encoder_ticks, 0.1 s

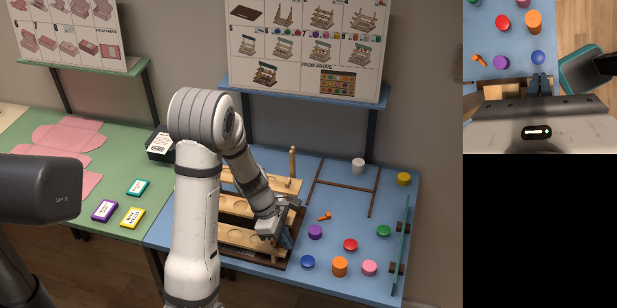R joints 22 22 134 -44 33 131, 371 -214 77, -15 -34 -93, -92 40 0, 4. Torso joints 480. Base. Camera -417 -141 1090, 75 4 -66, -4 -99 -11
2296,2299,3572,1547,2418,3540,4,480,0,0,2048

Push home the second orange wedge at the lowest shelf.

2288,2300,3570,1553,2420,3542,7,480,0,0,2048
